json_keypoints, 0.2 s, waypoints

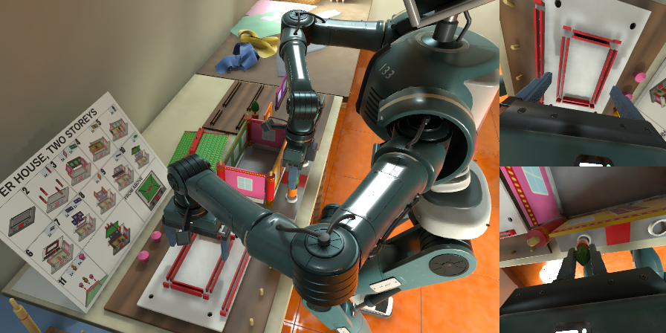R 282 109 73, 1 11 -99, -1 -99 -11, 25. L 430 371 72, 0 0 -100, 100 -1 0, 110. Base. Camera 170 835 749, 23 -72 -65, -95 -30 0
{"right": {"points": [280.7, 95.9, 192.2, 282.1, 131.0, 75.3, 281.8, 86.3, 70.5]}, "left": {"points": [429.3, 371.1, 192.0, 494.4, 370.3, 72.2, 364.9, 371.4, 71.9]}, "base": [0.0, 0.0, 0.000]}

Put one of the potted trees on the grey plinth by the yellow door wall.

{"right": {"points": [280.4, 92.2, 187.8, 282.0, 118.5, 70.3, 281.9, 98.7, 67.6]}, "left": {"points": [428.7, 370.9, 192.9, 493.7, 370.2, 73.0, 364.1, 371.3, 72.8]}, "base": [-0.7, 0.1, 0.000]}
